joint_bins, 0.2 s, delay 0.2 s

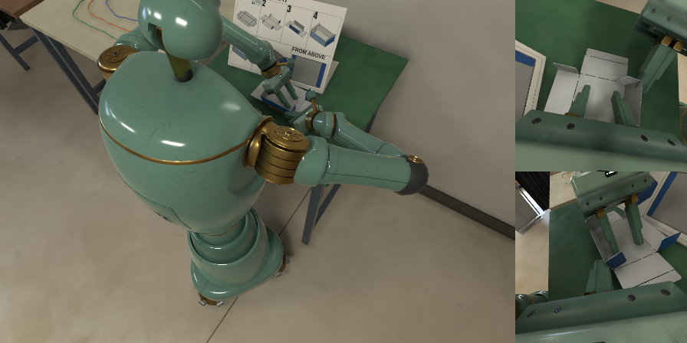R joints 64 56 -95 119 -101 17 -32, 387 -65 55, 20 84 -51, 97 -24 0, 0. L joints 95 21 -119 95 115 -30 157, 452 -32 46, 0 -61 -79, -100 0 0, 40. Torso joints 352. Base. Camera -255 -436 942, 38 33 -86, 57 -82 -6

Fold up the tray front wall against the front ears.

129 127 128 127 132 129 124 1 128 128 128 128 128 128 128 93 128 128 128 128
